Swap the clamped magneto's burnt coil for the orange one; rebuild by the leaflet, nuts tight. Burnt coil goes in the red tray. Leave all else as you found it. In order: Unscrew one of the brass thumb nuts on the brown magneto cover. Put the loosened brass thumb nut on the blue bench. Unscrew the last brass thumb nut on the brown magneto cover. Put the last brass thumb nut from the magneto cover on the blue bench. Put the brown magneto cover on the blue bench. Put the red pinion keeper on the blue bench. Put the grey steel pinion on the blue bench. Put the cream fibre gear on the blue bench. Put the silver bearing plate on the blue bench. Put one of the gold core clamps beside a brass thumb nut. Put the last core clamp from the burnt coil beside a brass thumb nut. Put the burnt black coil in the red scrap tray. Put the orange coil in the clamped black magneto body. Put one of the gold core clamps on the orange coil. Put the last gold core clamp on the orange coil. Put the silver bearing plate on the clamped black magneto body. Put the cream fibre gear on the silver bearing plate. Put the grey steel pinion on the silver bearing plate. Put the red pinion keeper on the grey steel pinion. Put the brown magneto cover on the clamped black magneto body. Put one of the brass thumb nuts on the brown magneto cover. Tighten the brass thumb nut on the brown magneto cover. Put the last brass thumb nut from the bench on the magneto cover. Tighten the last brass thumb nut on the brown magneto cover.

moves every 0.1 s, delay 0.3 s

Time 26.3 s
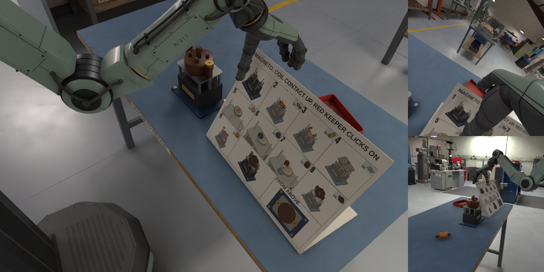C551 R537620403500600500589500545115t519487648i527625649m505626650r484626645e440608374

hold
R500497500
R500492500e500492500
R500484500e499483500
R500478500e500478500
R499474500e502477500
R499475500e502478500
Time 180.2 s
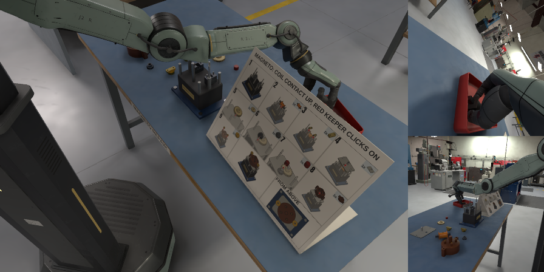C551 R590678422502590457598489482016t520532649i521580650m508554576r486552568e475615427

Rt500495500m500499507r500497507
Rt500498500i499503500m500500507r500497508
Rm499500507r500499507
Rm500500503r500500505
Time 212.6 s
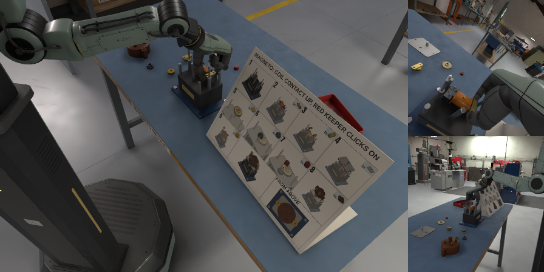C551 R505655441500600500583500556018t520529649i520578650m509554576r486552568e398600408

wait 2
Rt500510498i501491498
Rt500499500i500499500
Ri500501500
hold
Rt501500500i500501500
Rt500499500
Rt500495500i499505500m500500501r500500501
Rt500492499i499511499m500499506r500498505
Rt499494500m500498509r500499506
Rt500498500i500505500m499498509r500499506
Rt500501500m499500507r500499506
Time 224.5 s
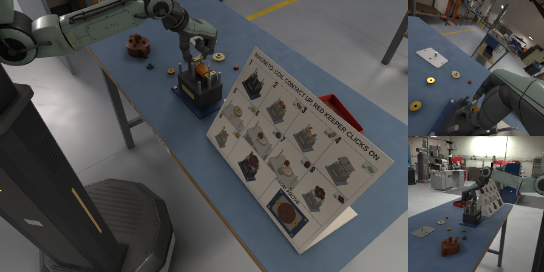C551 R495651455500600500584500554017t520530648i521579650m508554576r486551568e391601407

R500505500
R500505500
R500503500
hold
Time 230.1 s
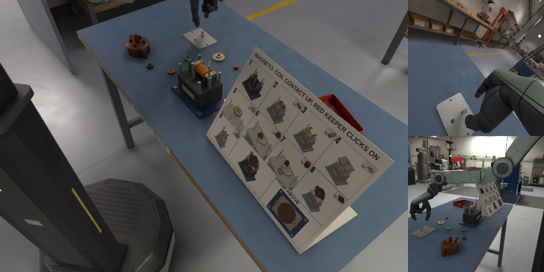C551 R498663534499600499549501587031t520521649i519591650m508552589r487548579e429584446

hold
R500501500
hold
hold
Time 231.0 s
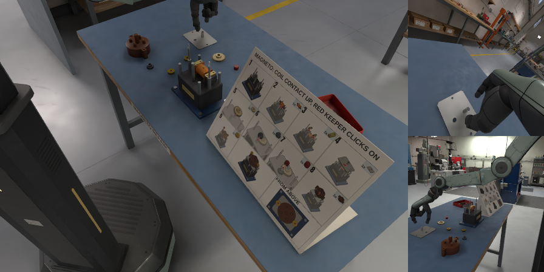C551 R498667534500600500549500587031t520521649i519591650m508552589r487548579e430584446

R500518500t499511500i500494500
R500511500t500503500i500494500
Rt500503500
Ri500496499
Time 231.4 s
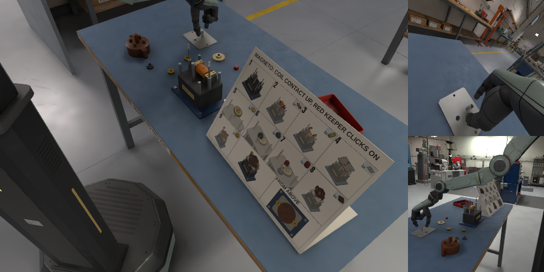C551 R498674534500600500552500585021t520527649i520583650m508552589r487548579e432582449

Rt501508498i502491497m500500498r500500498
Rt500501500i500501500m500500501r500500501
Ri500503501r500500501
Ri499504501
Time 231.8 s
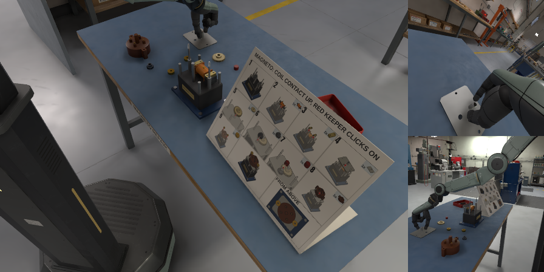C551 R498677534500600500552500585013t520533649i520578650m508552589r487548579e433580450

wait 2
Rt500504500i500497500
Rt500506500i500496500
hold
Rt500505500i501496500
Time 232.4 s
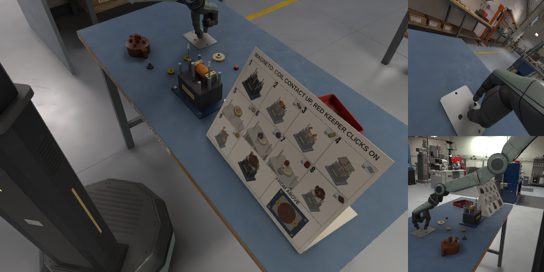C551 R498677534500600500552500585011t520534649i521577650m508552590r487548580e433580450

Rt500504500i501496500
Rt500504500
Rt500499500i500496500
Rt500501500i499500500
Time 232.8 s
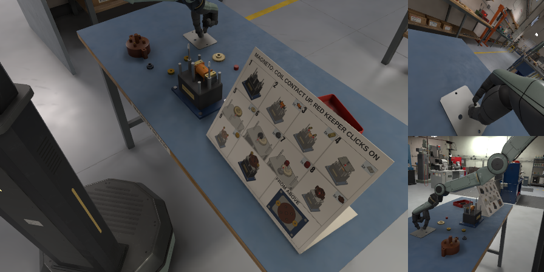C551 R498677534500600500552500585003t520540649i521573650m508552590r487548580e433580450

R500501500t500506498i500496498m500500498r500500499
Rt501511497i501492497m500499496r500500496
Rt501512496i502490497
Rm500500496r500500496
Rm500500496r500500497
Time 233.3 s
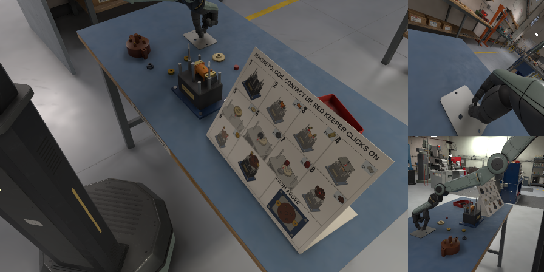C551 R498677534500600500552500585000t520542649i521570650m508552590r487548579e433580450

Rm500500496r500500497
Rm500500496r500501497
hold
Rm500500496r500501497
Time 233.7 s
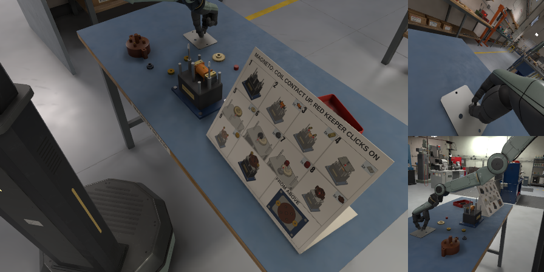C551 R498677534500600500552500585000t520544648i522569650m508552584r487548574e433580450

hold
Rm500501497r500501497
R500497500
R500493500
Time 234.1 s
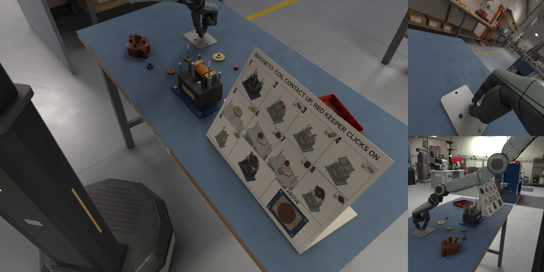C551 R498677534500600500552500585000t520544648i522569650m508552580r487550571e433580450

R500488500m500501499r500501499
R499485499
R500487500
R500494500
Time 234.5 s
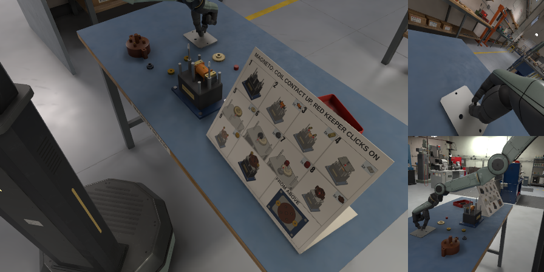C551 R498676534500600501552499585000t520544648i522570650m508553577r486550568e433581450

R500499500
hold
hold
R500485499
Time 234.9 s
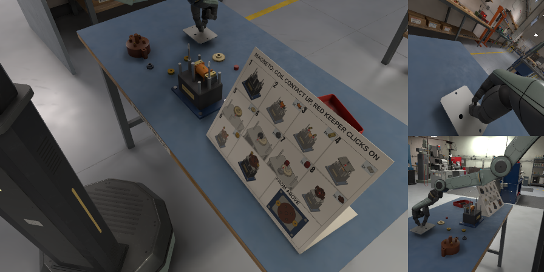C551 R498671534500600501552499585000t520544648i522570650m508554576r486551567e430583447

R500471497
R500463493
R499460489500500501500
R500458483
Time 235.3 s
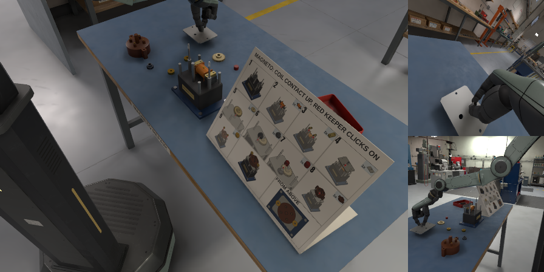C551 R498671534500600500552500585000t520544648i522570650m508554576r486551567e430584446

R501458475
R501460467500499501500
R500465462
R500471457500500501500
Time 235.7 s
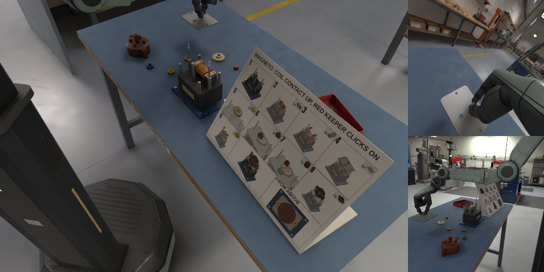C551 R498654530500600501552499585000t520544648i522570650m508554576r486551567e425589440

R501476454
R501481451
R501484450500499501500
R501488449
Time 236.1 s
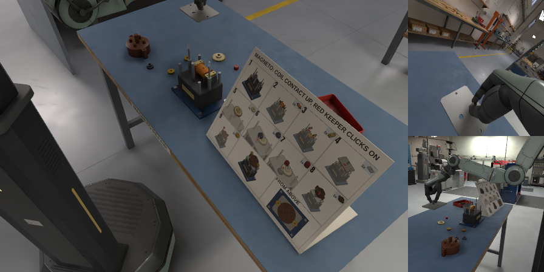C551 R498636512500600502552498585000t520544648i522570650m508554576r486551567e420593430

R501491448
R501493447
R501495447
R501497449
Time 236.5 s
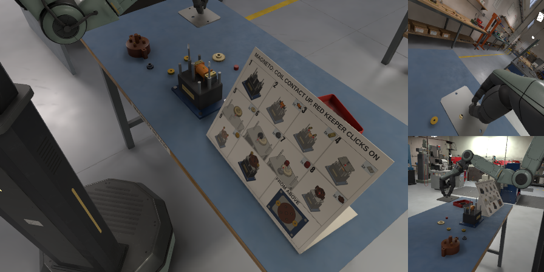C551 R498628490500600503551497586000t520544648i522570650m508554576r486551567e415597420

R501499451t502509497
R501500456500500501500
R501502462
R501505470
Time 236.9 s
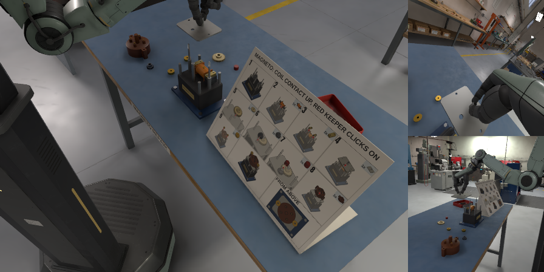C551 R499626467500600503551497586000t519544648i522570650m508554576r486551567e410599413

R500507478
R500508487
R500508495
R500506500
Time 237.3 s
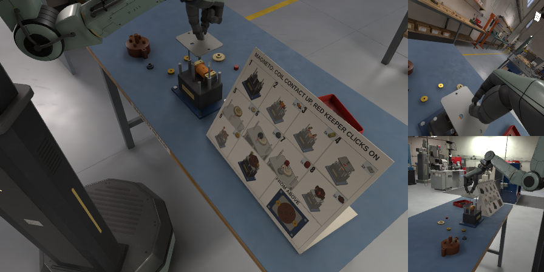C551 R499627450499600504551497586000t520544648i522569650m508554576r486551567e407599409

hold
R500500500
hold
hold
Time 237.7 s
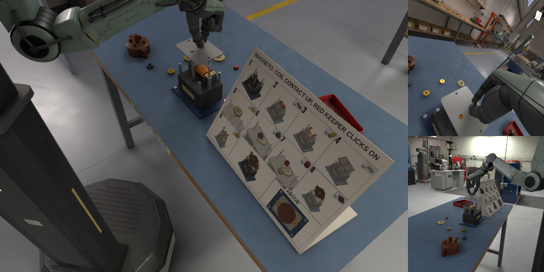C551 R499630447499600504551497586000t520544648i522569650m508554576r486551567e406599408

hold
R500500500
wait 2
R500500500500499501500
R500501500501498503500
R501502500502497504500
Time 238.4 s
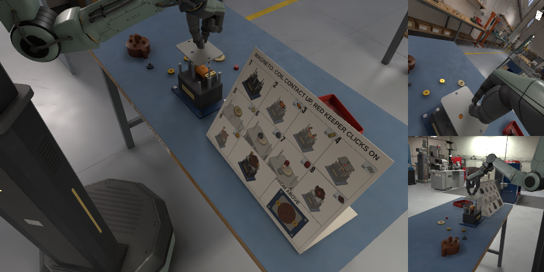C551 R499631447499600503551498586000t520544648i522569650m508554576r486551567e406599408

R501503500502498503500
R501502500
R500502499
R499502499
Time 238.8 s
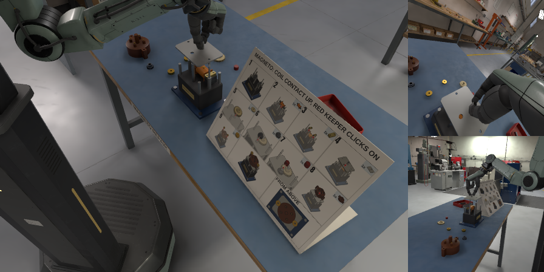C551 R499631447495600505549498587000t520544648i522569650m508554576r486551567e409599408

R499503500
hold
R500501500
hold
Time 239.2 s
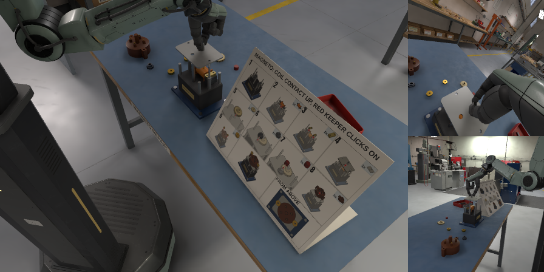C551 R499633447494600506549498587000t520544648i522569650m508554576r486551567e409599408

hold
hold
R500508500
R500516500
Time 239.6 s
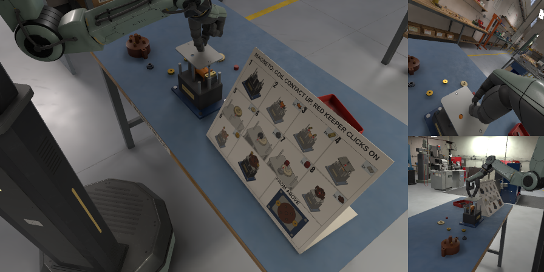C551 R499633447494600506549498587000t520544648i522569650m508554576r486551567e409599408

R500516500
R500513500
R500515500
R499517500
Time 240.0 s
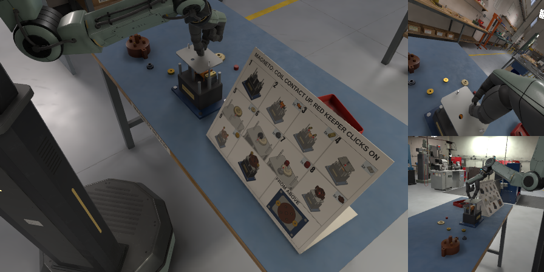C551 R499638447494600506549498587000t520544648i522569650m508554576r486551567e408599408

R499514500
R500509500
R500504500
R500501500
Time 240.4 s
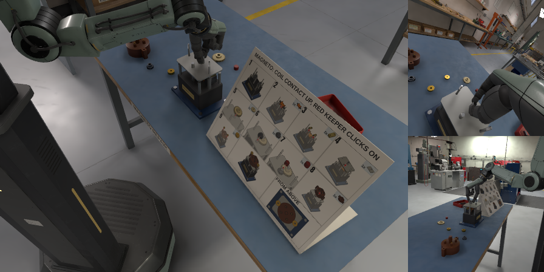C551 R499645447494600506549498587000t520544648i522569650m508554576r486551567e407599408

hold
hold
hold
R500500500
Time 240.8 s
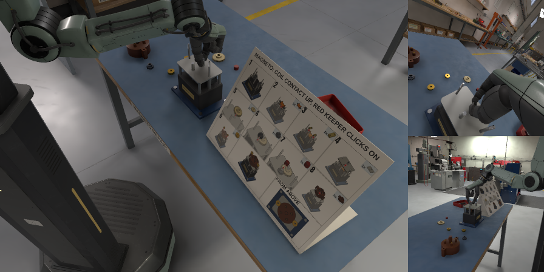C551 R499647447494600506549498587000t520544648i522569650m508554576r486551567e407599408

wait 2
Rt502507498i501492497
Rt500502499i500497499
Rt500499500i500501500
hold
Ri500501500
Rt500499500i500501500
Rt500497500i499503500
Rt500493500i499506500m500499503r500499503
Rm500497505r500497507
Rm500499508r500497508
R499499500r500499507
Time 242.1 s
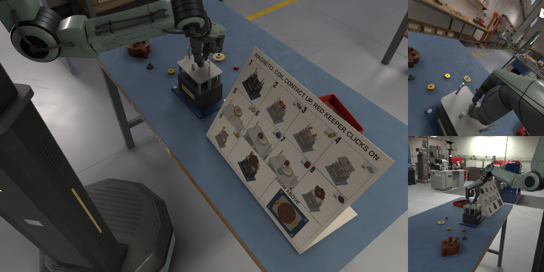C551 R499647447494600506549498587004t520540648i522573650m508554576r486551567e407599408

R499493500m500500504r500500505
R500487500m500500503
R500486500m500500503r500500502
R500488500m500500503
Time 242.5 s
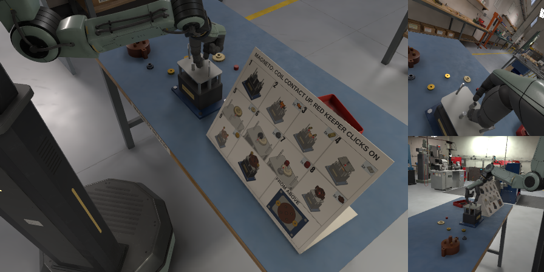C551 R499646447494600506549498587011t520535648i521578650m508552584r487548577e407599408

R500492500m500500503
Rm500501502
hold
hold
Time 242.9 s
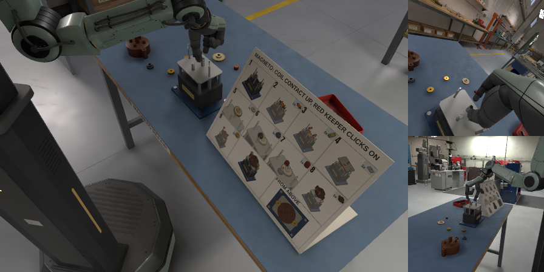C551 R499641447494600506549498587011t520535648i521578650m508552588r487548579e407599408

Rt500498501i499503501
Rt499489503i498514503
Rt499472503i498531502
Rt500461500i499539498
Rt501465496i501531495
Ri501516496
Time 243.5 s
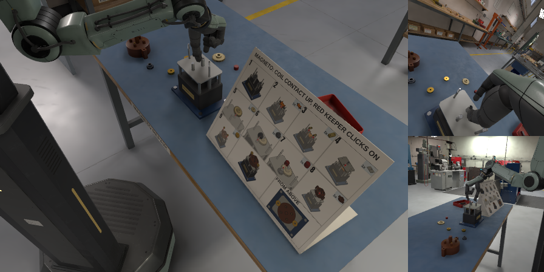C551 R499640447494600506549498587014t519533649i520580651m508553590r487548579e407599408

hold
hold
hold
hold
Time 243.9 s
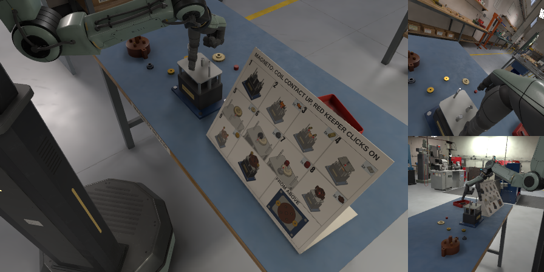C551 R499640447494600506549498587078t520490648i520621650m508553590r487548579e407599408

R503495511t500505501i500499500
R507491523499501500500t500509501i500495501
R509494532499502499500t500511501i500493501
R510499537t500511500i500494499
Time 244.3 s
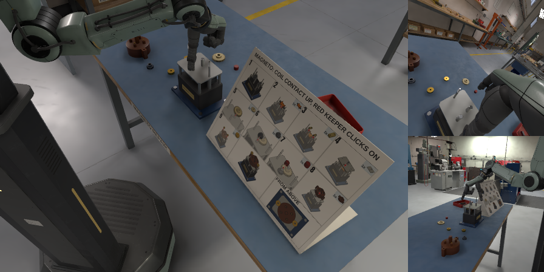C551 R499640448494600506549498587082t520487647i520623649m508553590r487548579e407599408

R511502539500501499500t500510500i500496498
R511504539499501499500t500510500
R510507539499502499500t500509498i500496499
R510509538t500510492i500493500
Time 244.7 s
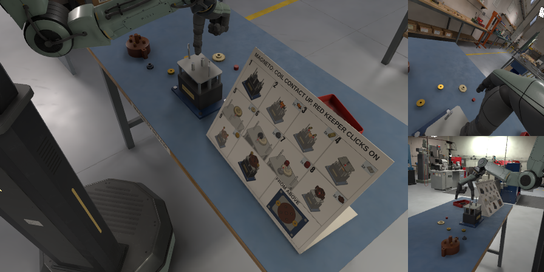C551 R503638462495600504550499586061t520501649i520611652m508553590r487548579e412598411

R510513537500502498500t501511484i499490495
R510517536500502498500t502510483i500490490
R509522533500502498500i501491485
R508526529500502498500t501506495i502492486
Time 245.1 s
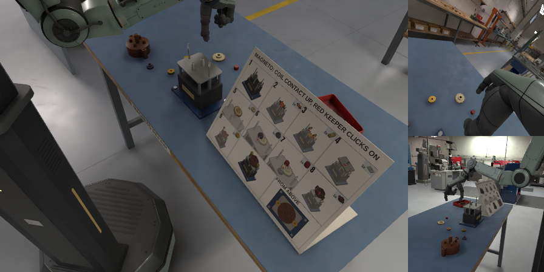C551 R508642479496600503552500585044t520515644i520604650m508553590r487548579e419596417

R506532523500502498500t500506498i502491491
R505535518499502498500t500504499i502491496
R503534512499502498500t500501500i500497499
R501532507500502498500t500499500i500497500
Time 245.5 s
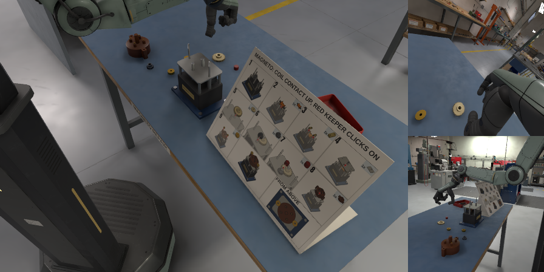C551 R513652494497600501555500584027t522525629i522590632m508553590r487548579e425593424

R500528503t500501500
R500522500500501499500t500499500i500499500
R500515500500501499500t500503499i500497499m500500499r500500499
R500509500t500502500i500499500m499500500r500500501
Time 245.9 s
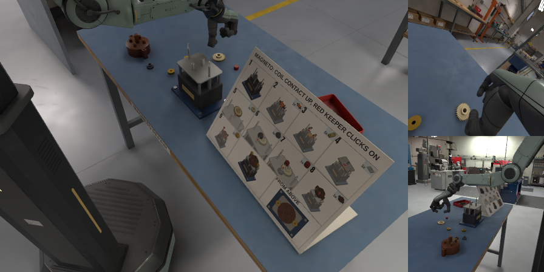C551 R514667499499600500557501582022t522527629i523584630m508553590r487548579e428591428

Ri500499500r500500501
R500501499t500504499i500497499m500500498r500500498
Rt500501500i500501500m500500501r500500499
Rm500500501r500500501
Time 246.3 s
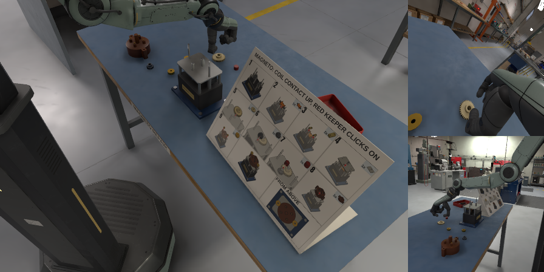C551 R514673499499600500558500582019t522529628i523581630m508553589r487548579e430590430

R500500500t500499501r500500501
Rr500500501
hold
R500500500
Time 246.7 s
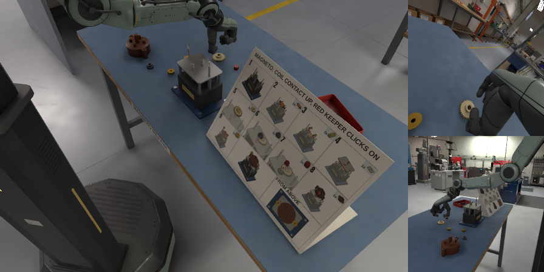C551 R514673499500600500558500582018t522531628i523582630m508553590r487548580e430590429

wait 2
R500511500
R500521500
R500523500
R501518500
R500510499
hold
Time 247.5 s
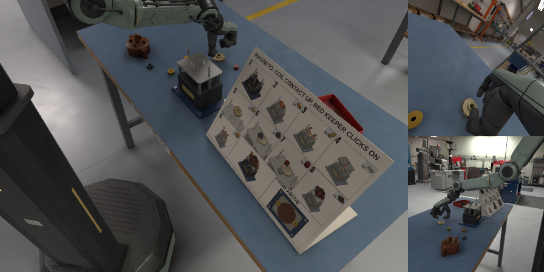C551 R514678499500600500558500582018t522530629i523582630m508553590r487548580e432589431

R500500500
hold
hold
hold
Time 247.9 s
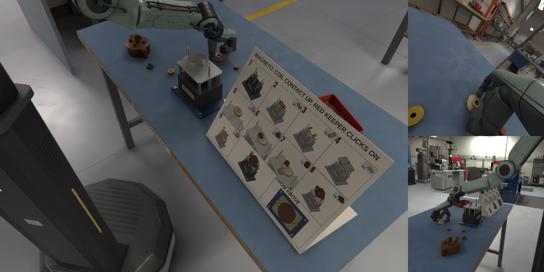C551 R514683498500600500558500582018t522530629i523582630m508553590r487548580e434587432

hold
Rt500502500i500499500
Rt500505500i500496501
hold
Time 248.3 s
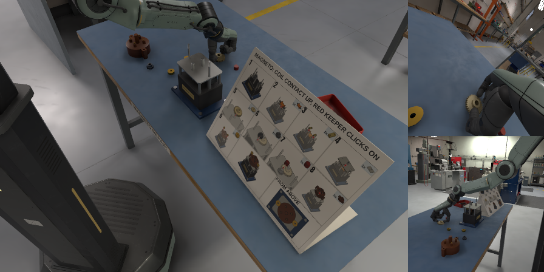C551 R514683499500600500558500582018t522530629i523582630m508553590r487548580e435587432

Ri500495500
Ri501495500
Rt500501500i501495500
Rt500502500i501495500
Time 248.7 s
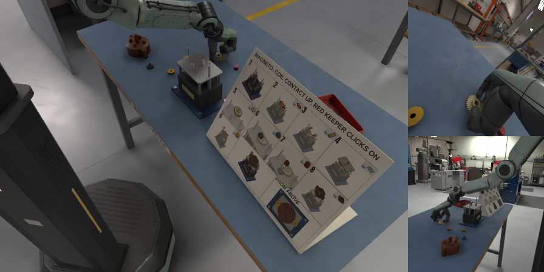C551 R514683499500600500558500582012t522535629i523579631m508553590r487548580e435587432

Rt500498500i500495500
Rt500500499i500499499
Rt500503498i500498498m500500498r500500498
Rt501506498i501497498m500500496r500500496
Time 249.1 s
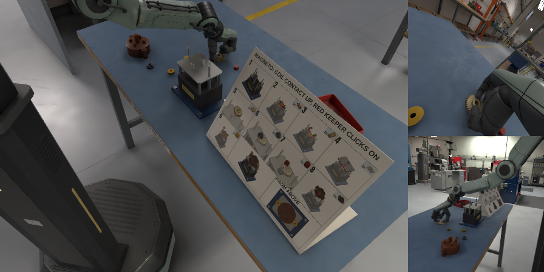C551 R514683499500600500558500582008t522536629i524574631m508553590r487548580e435587432

Ri501496498
Rt501505499i501494498m500500496r500500496
Rm500500496r500500497
Rm500500496r500500497
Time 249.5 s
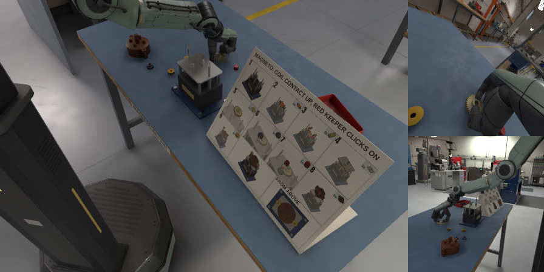C551 R514683498500600500558500582007t522537628i524573630m508553587r487548577e435587432

Rm500500496r500501497
Rt501506498m500500496r500501497
hold
Rm500500497r500501497
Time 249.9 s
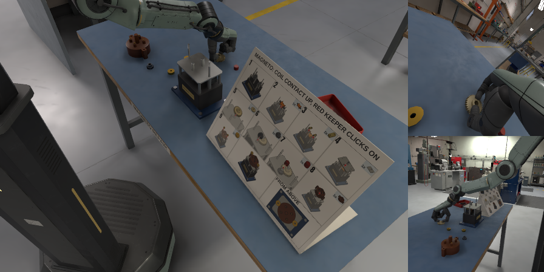C551 R514683499500600500558500582007t522537628i524572630m508553582r487548573e435587432

hold
R500500500m500501498r500501498
R500496500
R500492500t500505498r500501499
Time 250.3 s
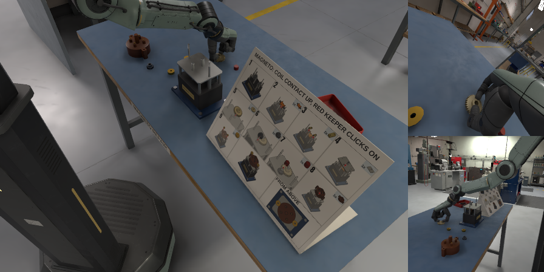C551 R514683499500600500558500582006t522537628i524572630m508553578r486550569e435587432

R500487500
R499485500
R499491500
hold
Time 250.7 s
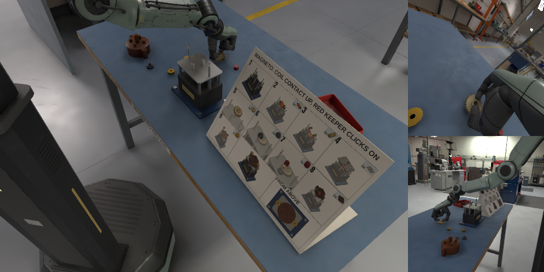C551 R514681498500600500558500582007t523537629i524572630m508554576r486551568e433588432

hold
R501500500
hold
R500492499500499500500
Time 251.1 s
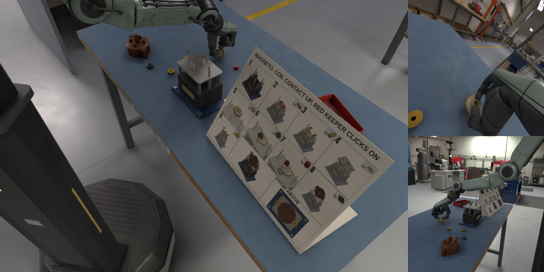C551 R514677498500600500558500582007t522537628i524572630m508554576r486551568e431589430

R499479499500497500500
R498466496499495500500
R497456491499493501500
R496452485499491501500
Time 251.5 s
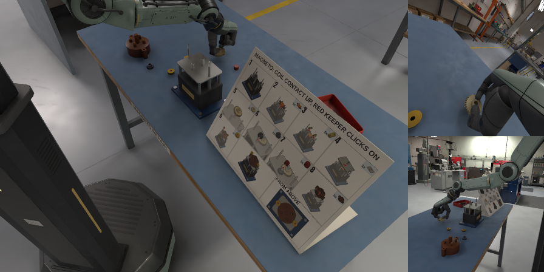C551 R514675498500600500557500582007t522537628i524572630m508554576r486551568e431589430

R494455477498490501500
R492460469498490501500
R489467462498490502500
R488474457498490502500
